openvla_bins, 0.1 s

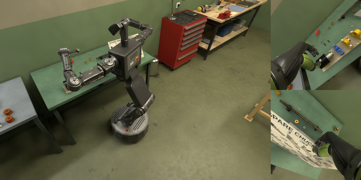R -139 -615 1870, 28 89 36, -54 -17 83, 0, tips 15 41 124, 19 54 125, 4 53 124, -13 52 122, -28 52 109. L -579 -226 1387, 0 70 71, 48 62 -62, 26, tips 15 -26 124, 24 -67 126, 6 -67 125, -10 -40 66, -21 -39 60. Base. Camera 1980, 0 -71 -71

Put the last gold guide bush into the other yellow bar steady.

132 126 130 128 128 128 0 128 128 128 128 128 128 128 128 128 128 128 128 128 128 128 128 128 128 128 128 128 71 128 128 128 128 128 128 128 128 128 128 128 128 128 128 128 128 128 128
